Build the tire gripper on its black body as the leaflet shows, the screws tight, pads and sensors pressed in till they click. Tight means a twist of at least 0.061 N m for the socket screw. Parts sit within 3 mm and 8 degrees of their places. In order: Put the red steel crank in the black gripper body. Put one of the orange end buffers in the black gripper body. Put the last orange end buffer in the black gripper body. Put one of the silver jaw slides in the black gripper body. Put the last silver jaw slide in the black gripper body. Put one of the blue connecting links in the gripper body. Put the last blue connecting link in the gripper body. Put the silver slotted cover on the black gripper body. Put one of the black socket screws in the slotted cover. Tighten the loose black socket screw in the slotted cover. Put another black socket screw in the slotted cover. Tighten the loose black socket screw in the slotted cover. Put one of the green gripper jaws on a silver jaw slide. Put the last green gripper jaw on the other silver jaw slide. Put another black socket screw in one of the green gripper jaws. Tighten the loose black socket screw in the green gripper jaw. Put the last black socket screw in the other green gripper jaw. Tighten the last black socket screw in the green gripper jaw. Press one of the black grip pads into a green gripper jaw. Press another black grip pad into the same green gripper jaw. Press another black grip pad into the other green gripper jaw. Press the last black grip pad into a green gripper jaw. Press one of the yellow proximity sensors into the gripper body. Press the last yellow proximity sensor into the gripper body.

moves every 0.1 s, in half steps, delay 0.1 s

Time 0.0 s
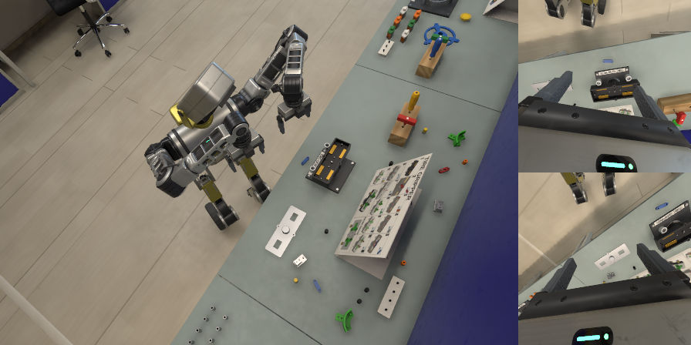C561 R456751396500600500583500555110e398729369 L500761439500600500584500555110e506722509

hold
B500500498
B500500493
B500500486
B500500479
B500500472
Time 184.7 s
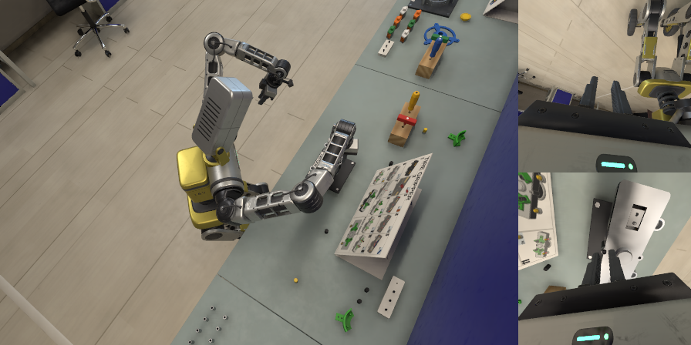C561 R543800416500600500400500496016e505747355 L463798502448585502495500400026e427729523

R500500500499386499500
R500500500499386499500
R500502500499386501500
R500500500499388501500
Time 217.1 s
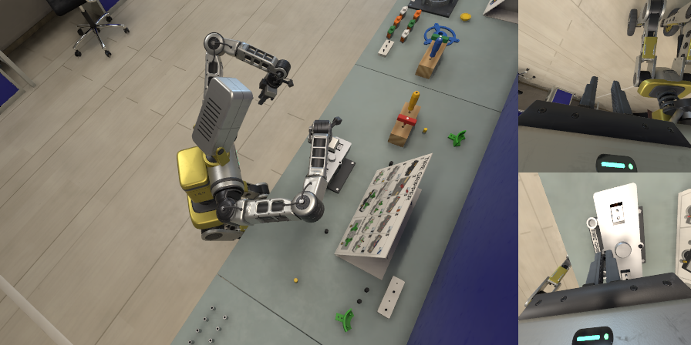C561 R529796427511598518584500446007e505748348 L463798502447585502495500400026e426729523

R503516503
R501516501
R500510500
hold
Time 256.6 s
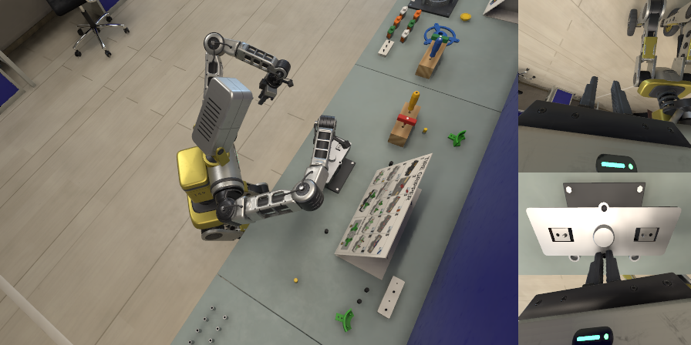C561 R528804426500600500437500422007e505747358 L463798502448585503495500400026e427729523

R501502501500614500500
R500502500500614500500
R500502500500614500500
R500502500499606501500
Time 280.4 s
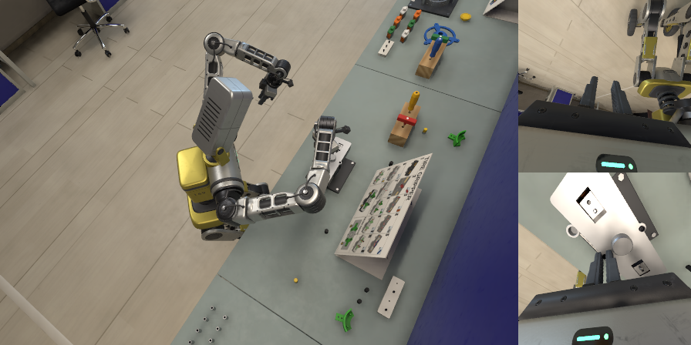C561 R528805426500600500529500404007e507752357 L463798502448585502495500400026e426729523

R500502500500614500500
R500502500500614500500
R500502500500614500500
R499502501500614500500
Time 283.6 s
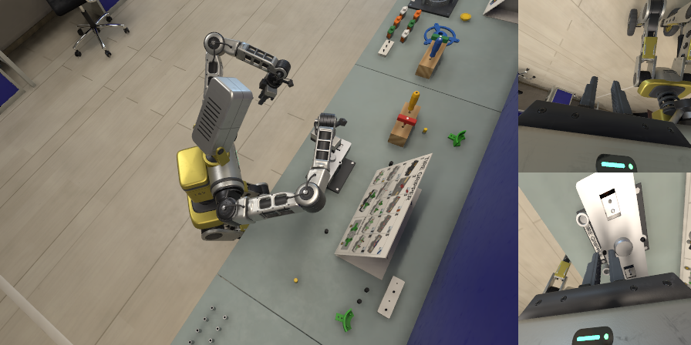C561 R528801426500600500588500452015e508754358 L463798502447585502495500400026e427729523

R500500500500382500500
R500500500500380500500
R500500500500380500500
R500500500500382500500
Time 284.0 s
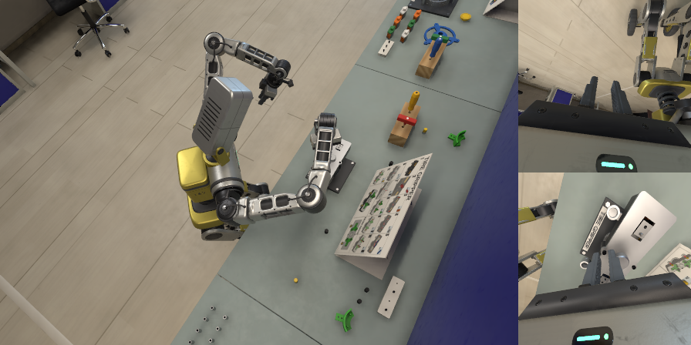C561 R528801426500600500593500537015e509758358 L463798502447585502495500400026e427729523

R500500500500382500500
R500500500500382500500e501506501
R500502500500382500500
R500500500500382500500
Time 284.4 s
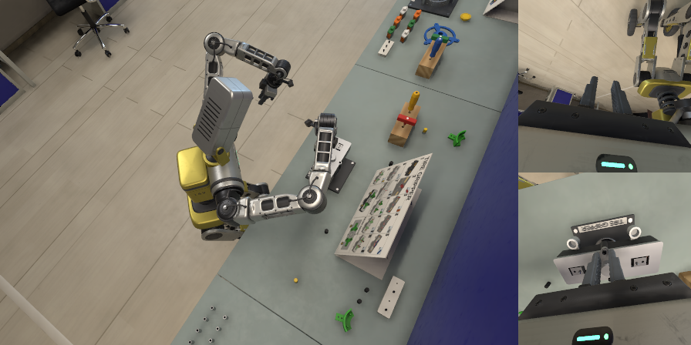C561 R528801426500600500532500595015e509760358 L463798502447585502495500400026e426729523

R500500500500380500500
R500500500500380500500
R499500501500382500500
R500500500500390500500
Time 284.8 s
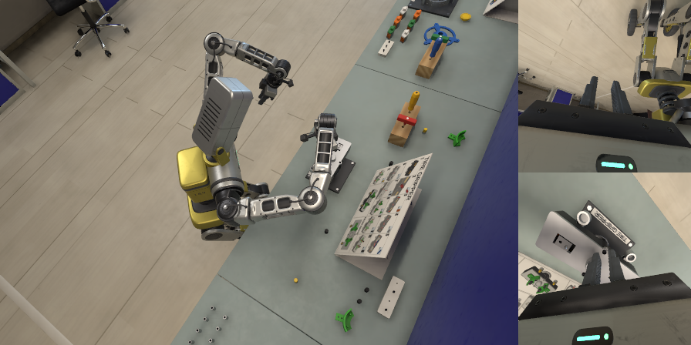C561 R528801426500600500448500585015e510762358 L463798502448585502495500400026e426729523

R500500500500430500500
R500504500500474500500
R500514500
R500526500
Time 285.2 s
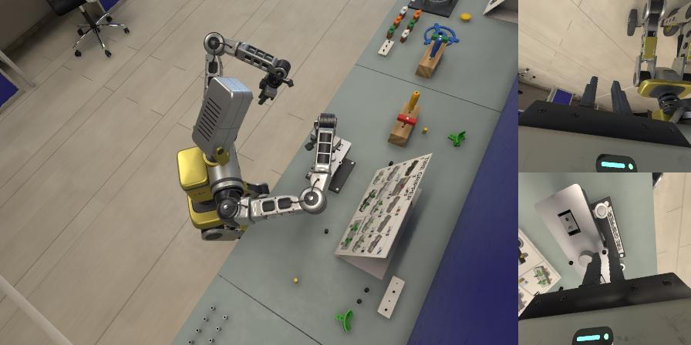C561 R528802426500600500424500565015e510763358 L463798502448585502495500400026e426729523

R500522500
R500512500
hold
R500502500500500500485
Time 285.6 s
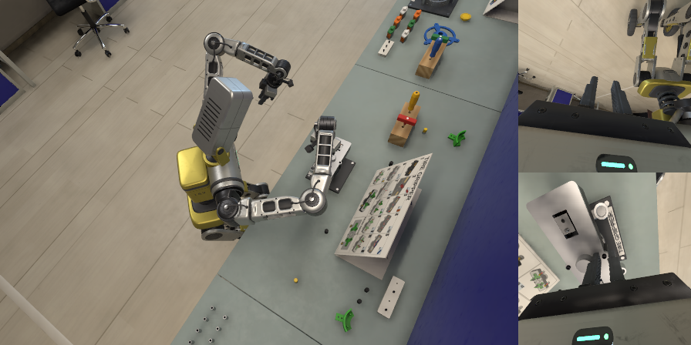C561 R528805426500600500424500565015e511765358 L463798502448585502495500400026e426729523

hold
hold
hold
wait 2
R500502500500546500500
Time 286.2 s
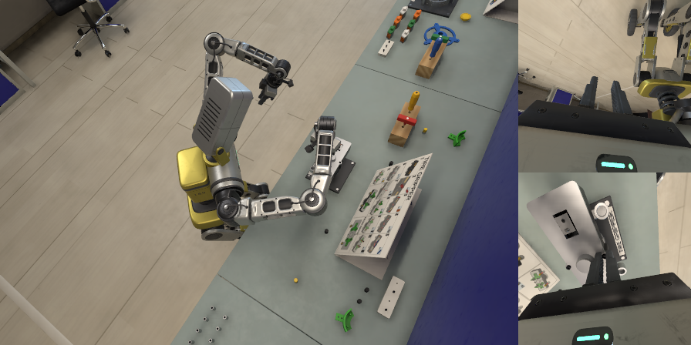C561 R528805426500600500424500565007e511765358 L463798502447585502495500400026e426729523

R500502500500594500500e497486497
R500502500500614500500
R500502500500614500500
R499502501500614500500
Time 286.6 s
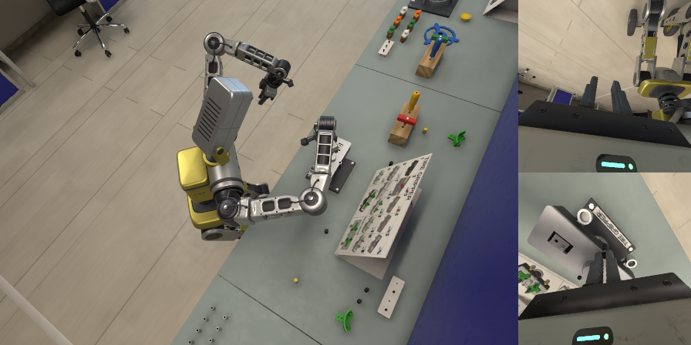C561 R529805426500600500478500598007e510762358 L463798502447585502495500400026e426729523

R499502501500614500500
R499502501500614500500
R499502501500614500500
R499502501500614500500
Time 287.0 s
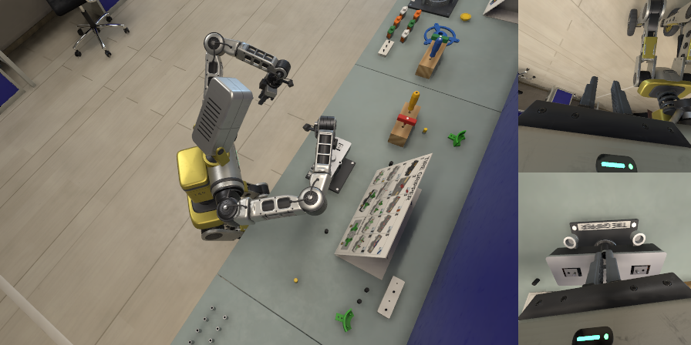C561 R528805426500600500558500581007e510761357 L463798502447585502495500400026e427729523

R499502501500614500500
R500502503500614500500
R500502503500614500500
R500502503500614500500e496484498
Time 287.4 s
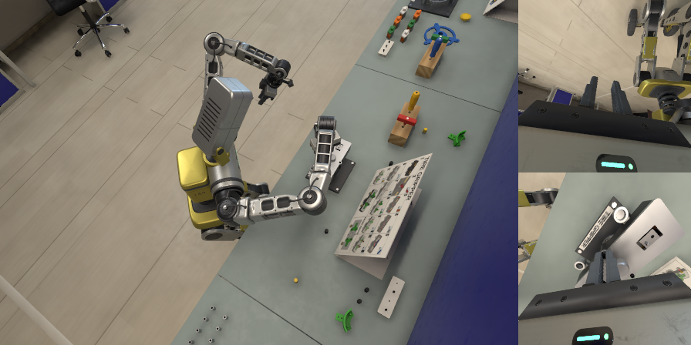C561 R528805426500600500599500511007e509759357 L463798502448585502495500400026e426729523

R500502503501614499500
R501504501501614499500
R501502501500614500500
R501502501500614500500
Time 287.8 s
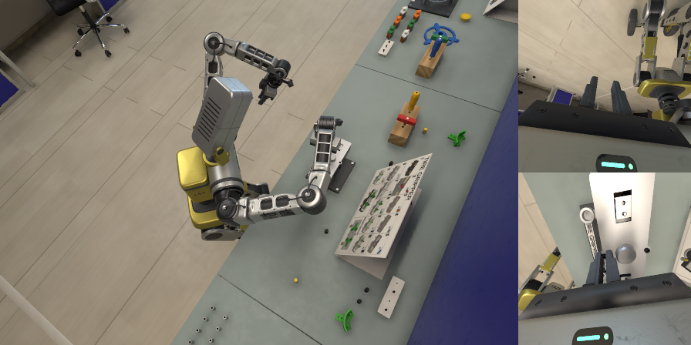C561 R528805426500600500575500434007e509756357 L462798502448585502495500400026e427729523

R501502501500616500500
R500502500500616500500
R499502501500614500500
R499502501500614500500e493480501
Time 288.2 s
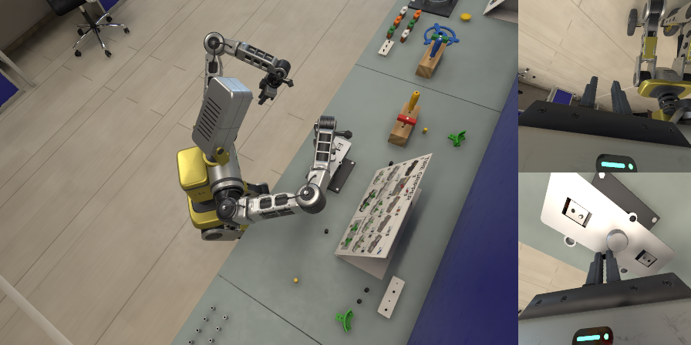C561 R528805426500600500500500400007e508754357 L463798502447585502495500400026e427729523

R500502500500614500500
R500502500500614500500
R501502501500616500500
R500502500500616500500
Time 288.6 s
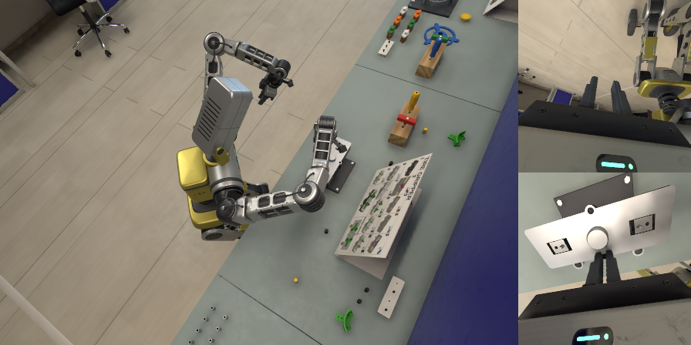C561 R528805426500600500426500433007e506750357 L463798502447585502495500400026e427729523

R500502500500606500500
R500502500500568500500
hold
hold
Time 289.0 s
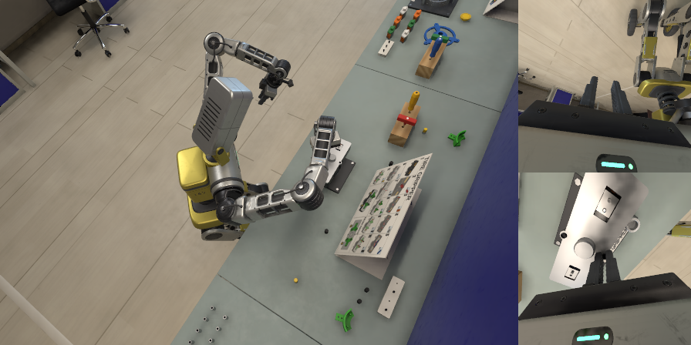C561 R528805426500600500401500488007e505747358 L463798502448585502495500400026e427729523

hold
R500502500500500500514
R500502500500500500509
R500504500
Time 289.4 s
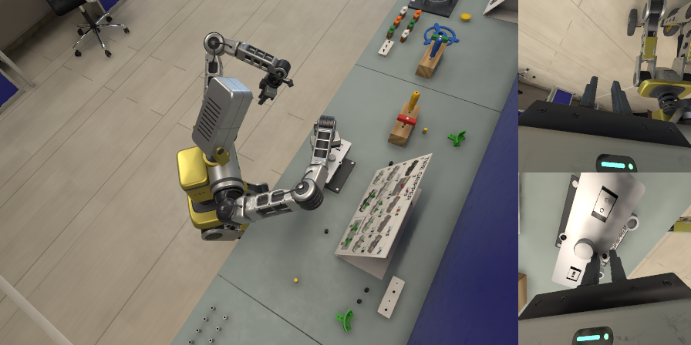C561 R528805426500600500401500488016e505747358 L463798502448585502495500400026e427729523

hold
R501492499
R501474499
R500466500
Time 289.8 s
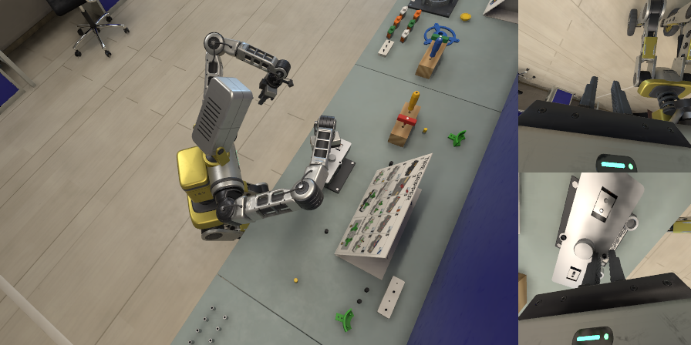C561 R528803426500600500401500488016e505746358 L463798502447585502495500400026e427729523

R499480501
hold
hold
R500494500 L500472500
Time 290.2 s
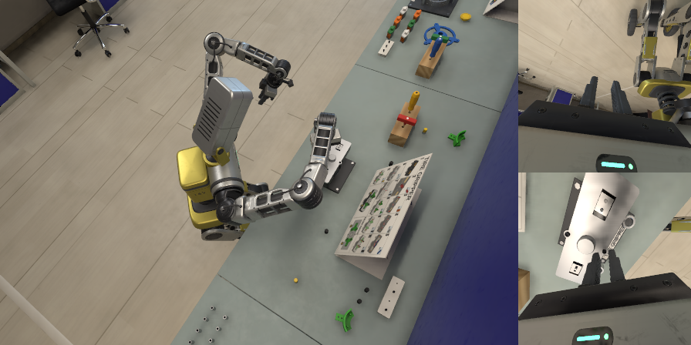C561 R528800426500600500401500488016e505745358 L463798502447585502495500400026e427729523

R500486500 L500448500
R500468500 L500448500
R500454500 L500466500
R500458500 L500484500
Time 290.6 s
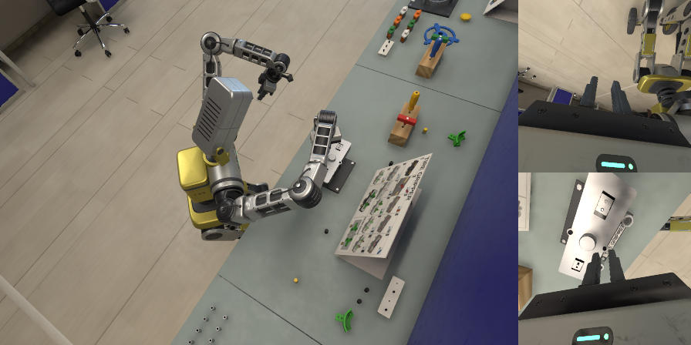C561 R528794426500600500401500488016e503743358 L463788502448585502495500400026e424727521

R500472500
R500486500
hold
hold
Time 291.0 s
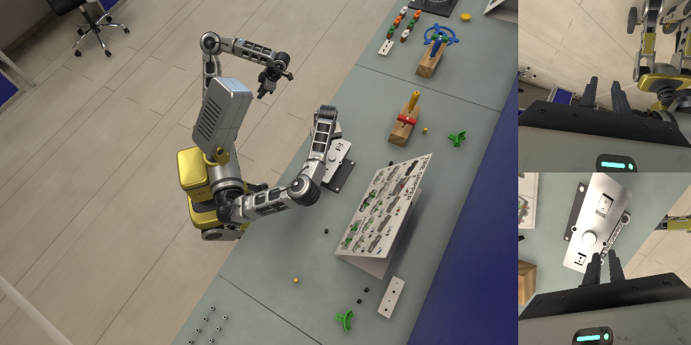C561 R528790426500600500401500488016e503742359 L463788502447585502495500400026e424726521

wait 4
L501500499
hold
hold
hold
B500500498
B500500495
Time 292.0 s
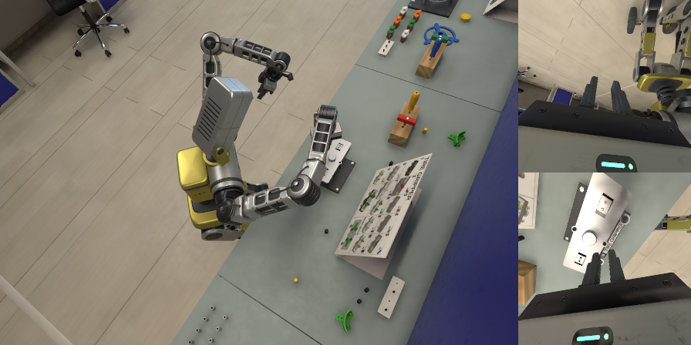C561 R528790426500600500401500488016e503742359 L463788502447585502495500400026e424726521

B500500489
B500500483
L500500500 B500500477
B500500472
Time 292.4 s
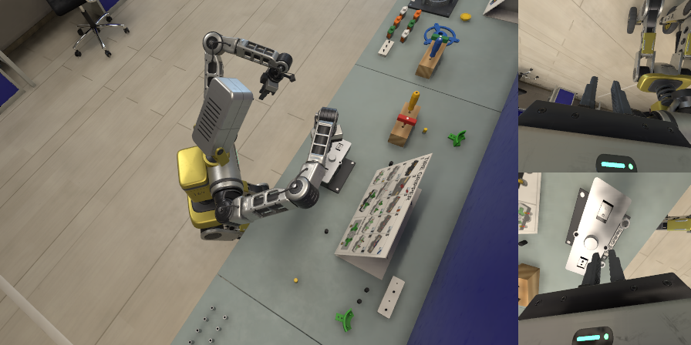C561 R529790422500600500400500492016e500742355 L466788500448585504491500400026e430726520

R501500499 B500500466
L501500499 B500500460
B500500455
B500500451
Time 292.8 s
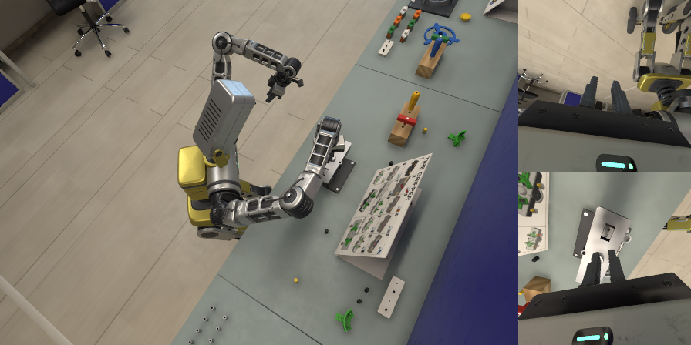C561 R529790409500600500400500503016e493742345 L476788494448585510480500402026e442726518

B500500446
B500500441
R499500499500502500500 B500500437
B500500433
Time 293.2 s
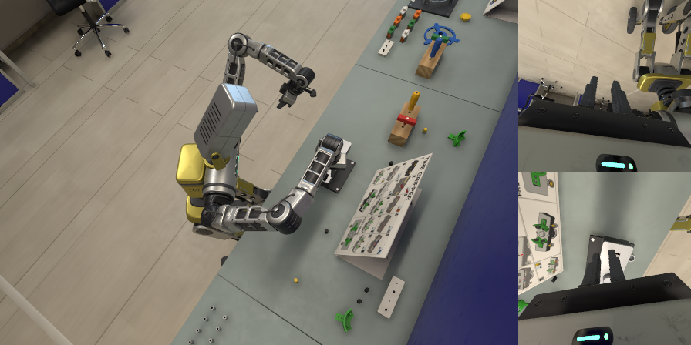C561 R528790390500600500402500519016e481742332 L489788482451585519464500407026e460726511

L500500500 B500500429
B500500426
B500500423
B500500420
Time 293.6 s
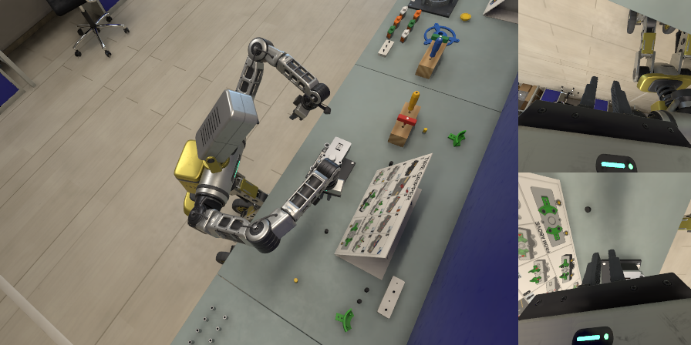C561 R520790366500600500409500541016e462742319 L503788465456585529445500416026e481726498

B500500418
B500500417
B500500415
L500500500 B500500414
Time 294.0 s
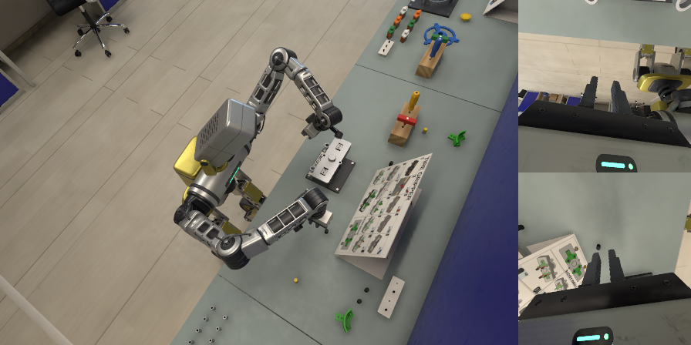C561 R506790341500600500421500562016e438742310 L513788441464585539426500432026e501726479

R499500499 B500500413
B500500413
B500500413
B500500414
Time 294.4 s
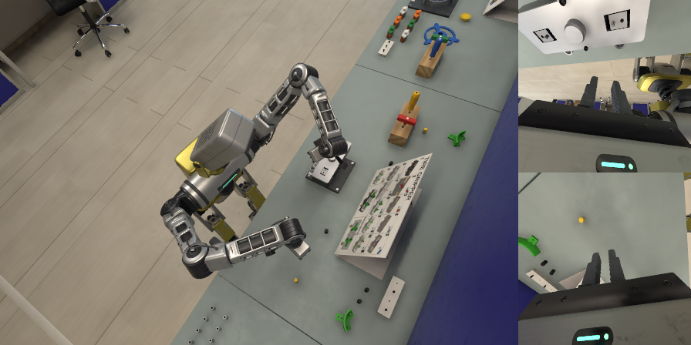C561 R485790319500600500440500580016e411742307 L518788415475585547411500454026e516726454

B500500415
B500500416
B500500417
B500500420
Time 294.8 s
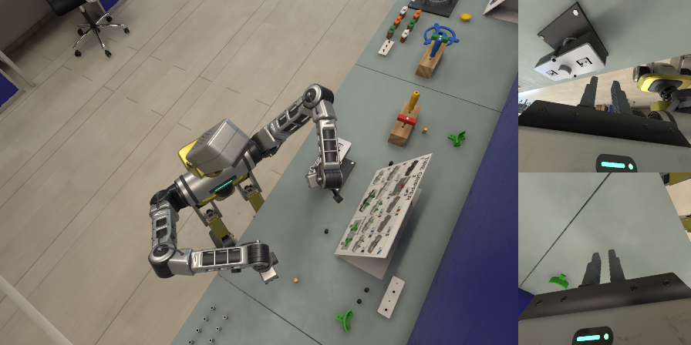C561 R460790304500600500462500592016e385742311 L515788388488585551403500478026e523726427

B500500423
B500500425
B500500428
B500500432
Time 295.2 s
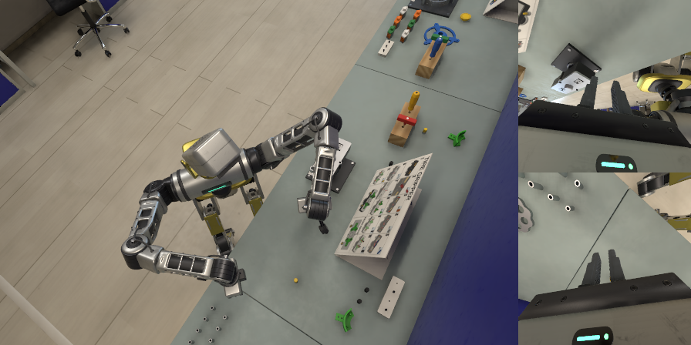C561 R434790297500600500484500599016e364742320 L508788365500585553400500500026e524726402

B500500436
R503500500 B500500440
B500500445
B500500449
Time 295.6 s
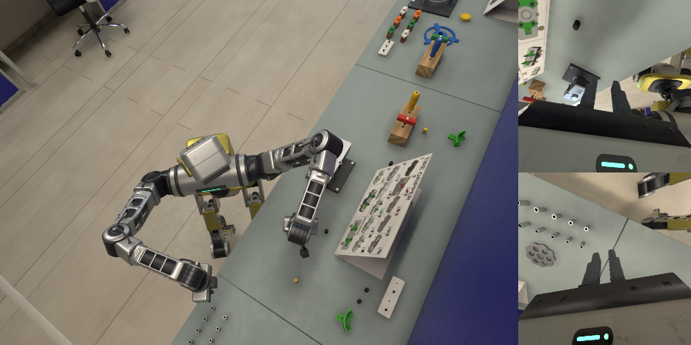C561 R413790295500600500503500600016e348742331 L497788349510585552402500519026e521726382

B500500454
B500500459
L501500501 B500500465
B500500470
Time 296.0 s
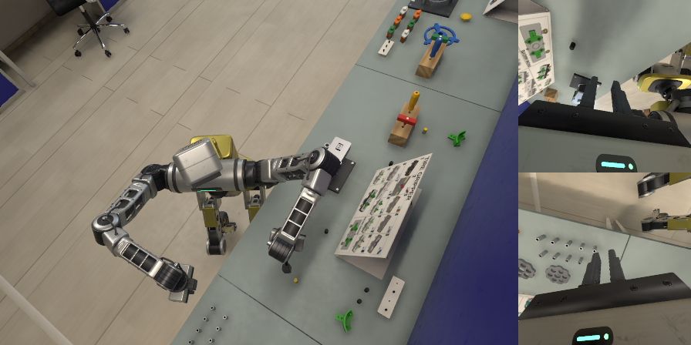C561 R398790296500600500516500599016e339742340 L489788338517585550405500532026e517726369

B500500476
B500500482
B500500488
R503500500500498500500 L501500501 B500500493
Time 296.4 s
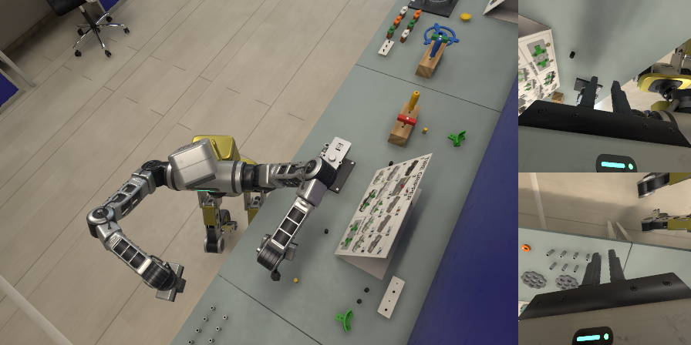C561 R390790297500600500523500597016e335742344 L484788333520585549408500538026e514726363

B496500497
B483500500
B467500500
B456500500
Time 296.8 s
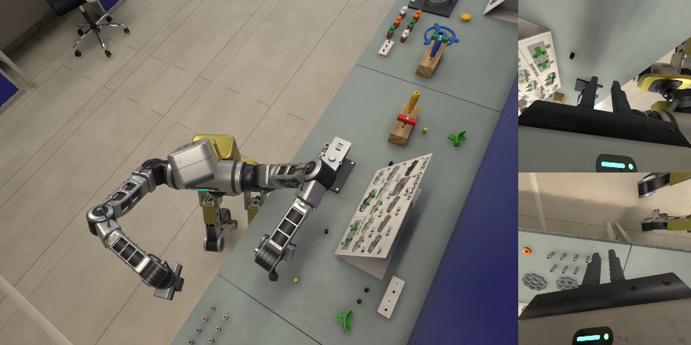C561 R390790301500600500523500597016e336742351 L484788337520585549408499539026e515726370

B455500500
B464500500
B481500499
B496500495
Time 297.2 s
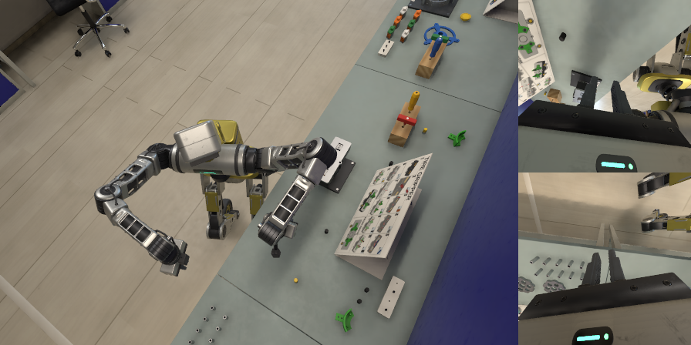C561 R393790319500600499523501597016e338742366 L486787355520585548408500539026e517726385

B502500484
B502500469
R497500503 L499498501 B501500455
L497500500 B500500444
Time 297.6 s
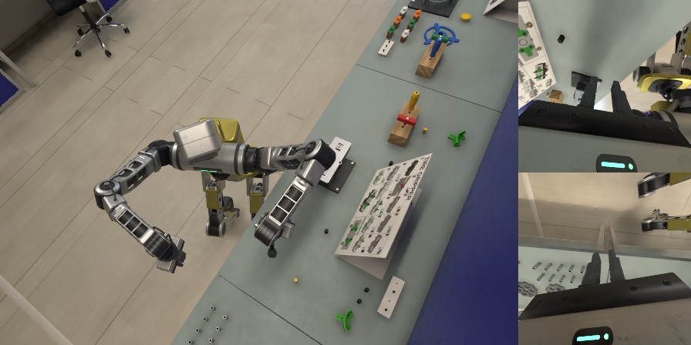C561 R385790320500600500529500596016e333742372 L481788350523585547411500545026e513726376

B499500435
R499500501500502500500 L499500499 B499500429
R499498501 B500500426
B500500427
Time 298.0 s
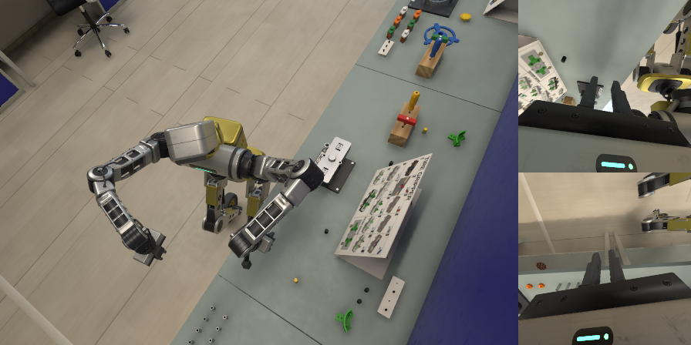C561 R364790329500600500548500588016e322742391 L464788339532585542421500561026e499726357

B500500431
B500500439
L501500501 B500500449
R501500499 B500500461
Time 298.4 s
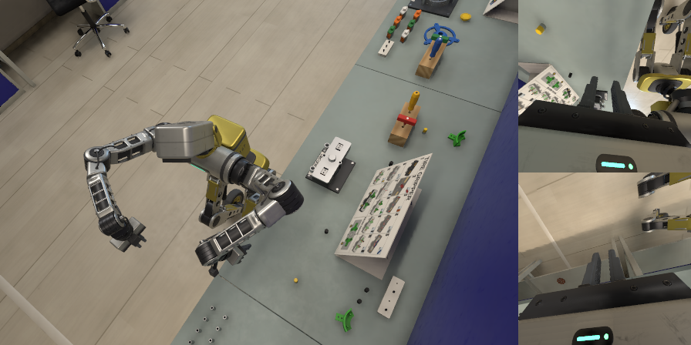C561 R344790341500600500564500577016e316742409 L444788331540585535435500576026e484726343

B500500475
R501500499
R503500497500498500500 L503500500 B495500499
B487500501
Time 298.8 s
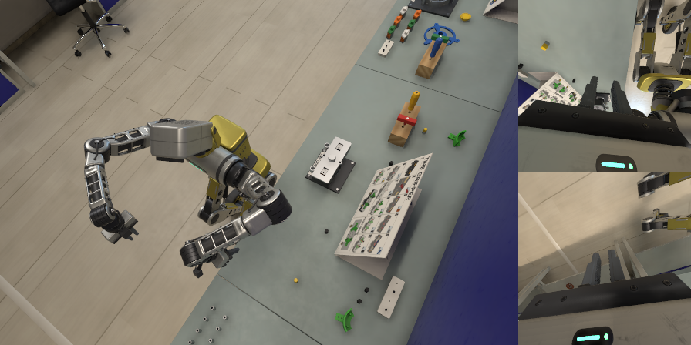C561 R339790346500600500569500573016e316742414 L438788330542585532440500580026e480726341

R501498501500500500500 B478500500
B470500500
R501500501 B461500500
B453500500
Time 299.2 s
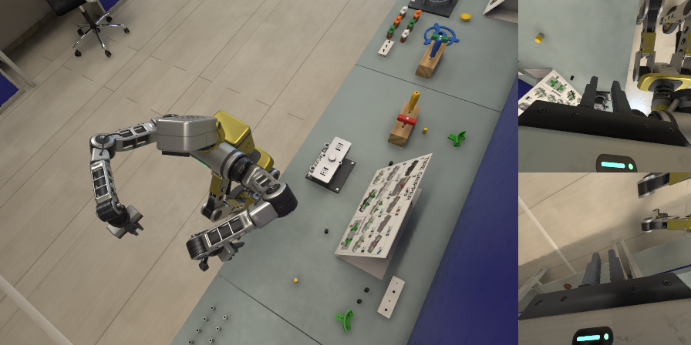C561 R346790353500600500568500573016e323742423 L445788338542585532439500580026e488726351

B447500500
B442500500
B437500500
B433500500
